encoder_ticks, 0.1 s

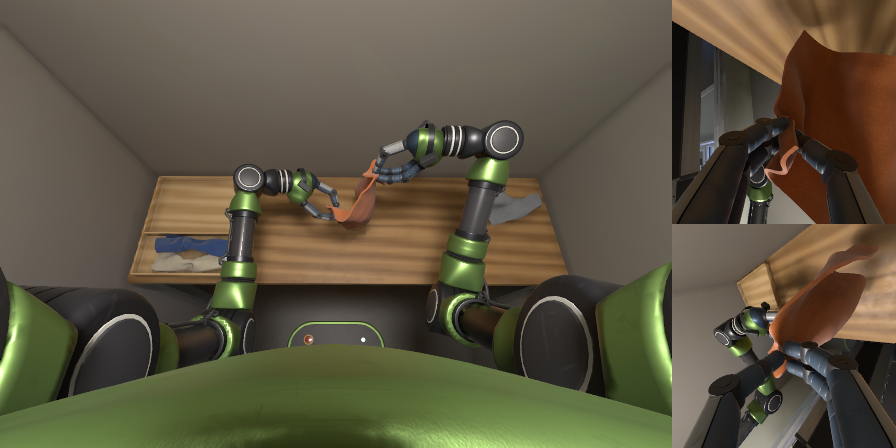R joints 13 8 115 91 -99 133, 473 -102 362, -4 72 -69, -20 -68 -70, 0, tips 0 -8 145, 12 7 145, -12 9 146. L joints -2 1 99 72 -79 160, 439 3 215, -38 -75 -54, 79 -57 23, 0, tips 0 7 146, 12 -2 146, -12 -3 148. Torso joints 795. Base. Head 0 66. Camera 93 0 918, 41 0 -91, 0 -100 0
2199,2139,3359,3079,925,3563,0,0,-8,145,12,7,145,-12,9,146,2030,2055,3171,2865,1154,3869,0,0,7,146,12,-2,146,-12,-3,148,795,0,0,2048,2049,2797

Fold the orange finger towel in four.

2199,2115,3400,2993,986,3598,0,0,19,128,12,-12,135,-12,-11,135,2045,2038,3279,2785,1158,3898,0,0,-22,127,12,19,134,-12,22,134,795,0,0,2048,2049,2797
